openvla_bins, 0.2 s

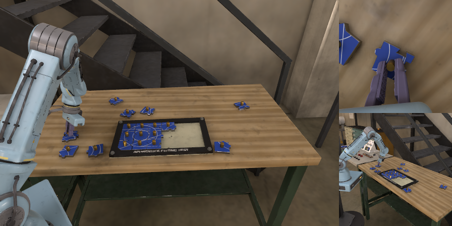R -425 76 929, -23 93 27, -75 -35 56, 13. Base. Camera 594, -3 -83 -56

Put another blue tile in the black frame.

128 121 123 128 128 128 0 128 128 128
